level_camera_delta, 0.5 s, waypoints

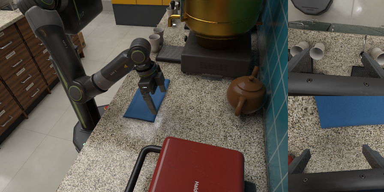R 0 557 570, 23 97 -9, 32 1 95, 110. L -29 392 1249, 0 100 0, 32 0 95, 110. Camera 654, -7 68 73, 100 10 0

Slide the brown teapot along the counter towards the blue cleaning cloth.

R506500510500500500500 L500500499500500500500
